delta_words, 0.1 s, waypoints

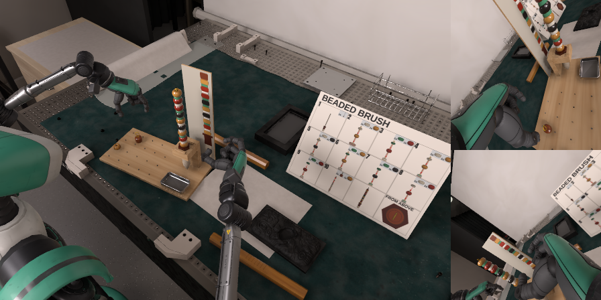R -32 631 633, -66 0 75, 75 0 66, 28, tips 16 17 107, 16 77 108, 6 44 74, -10 40 66, -22 39 60. L -319 730 893, 0 100 0, -96 0 -27, 47, tips 15 -5 124, 15 -89 125, 6 -44 74, -10 -41 66, -22 -39 60. Base. Camera 1706, 0 72 70, 100 1 0

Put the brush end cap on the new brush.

R left 1 down 1 tipaway 0t500500500i500500500m500500499r500500500l500500500 L left 14 down 43 away 12 cw 4 close 1t500500500i500500500m500500500r500500500l500500500 B500500500
